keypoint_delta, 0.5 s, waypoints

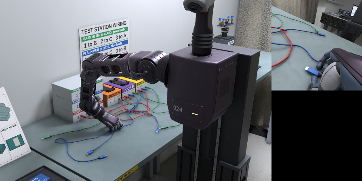R -97 794 1507, 17 89 42, 93 0 -37, 11, tips 14 23 90, 15 56 91, 6 36 62, -8 34 55, -18 32 50. Base. Camera 1642, 0 37 93, 100 -1 0

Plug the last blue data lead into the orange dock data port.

R500501500507500497491500504t500505500i501491500m500500500r500500500l500500500 B500500500
